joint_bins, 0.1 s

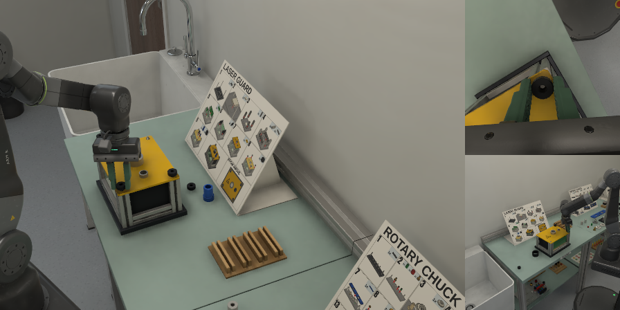R joints -17 19 103 -5 67 156, 410 19 1030, -12 -13 -98, -69 72 0, 25. Torso joints 477. Base. Camera -224 -1004 1923, 59 58 -57, 69 -72 -1

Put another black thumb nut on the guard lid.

131 129 126 131 130 135 3 128 128 128 128
